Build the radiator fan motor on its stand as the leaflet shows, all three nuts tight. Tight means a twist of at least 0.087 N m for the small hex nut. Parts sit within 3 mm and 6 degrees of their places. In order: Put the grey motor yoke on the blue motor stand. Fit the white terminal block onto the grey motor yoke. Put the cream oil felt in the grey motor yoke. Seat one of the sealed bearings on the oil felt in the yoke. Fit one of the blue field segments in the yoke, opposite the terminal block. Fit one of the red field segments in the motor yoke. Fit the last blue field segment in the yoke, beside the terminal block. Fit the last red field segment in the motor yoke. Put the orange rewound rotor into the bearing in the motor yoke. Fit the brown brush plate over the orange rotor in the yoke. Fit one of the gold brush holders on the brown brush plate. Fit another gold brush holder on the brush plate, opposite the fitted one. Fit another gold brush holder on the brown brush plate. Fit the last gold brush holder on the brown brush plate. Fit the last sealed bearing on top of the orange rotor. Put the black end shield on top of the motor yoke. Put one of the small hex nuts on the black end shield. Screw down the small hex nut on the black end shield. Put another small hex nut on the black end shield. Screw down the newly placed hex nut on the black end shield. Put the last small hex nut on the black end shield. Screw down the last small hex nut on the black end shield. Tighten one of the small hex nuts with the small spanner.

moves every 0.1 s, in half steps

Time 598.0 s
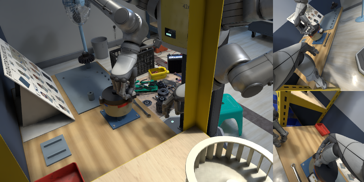C534 R488612409500600501448501415000t518542623i520560624m507547573r489544564e444521484 L536622391501600500598500478104t509510633i526388634m507388635r489457571e633531374

hold
Rt501509496m500500497r500501498
hold
hold
R501502504500504500500t501509496i501491495m500501498r500501499
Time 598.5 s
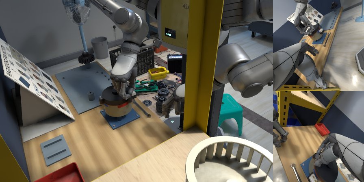C534 R488612409500600501448501415000t518542623i520560624m507547569r489545561e444521484 L536622391501600500598500478104t509510633i526388634m507388635r489457571e633531374

R501502504500510500500
R501502504500514500500
R501502504500514500500
R501502504500514500500t501509497
R501504504500516500500t501509497
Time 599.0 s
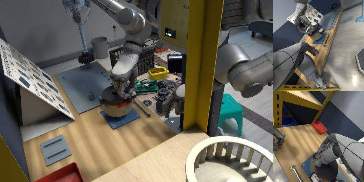C534 R488612409500600501439501421000t519544622i520558623m507548567r489546560e446521481 L536622391501600500598500478104t509510633i526388634m507388635r489457571e633531374

R500504502500512500500t501508497
Rt500507497
R500504502500502500500t501507497
Rt501507498i501494498
Rt501507498
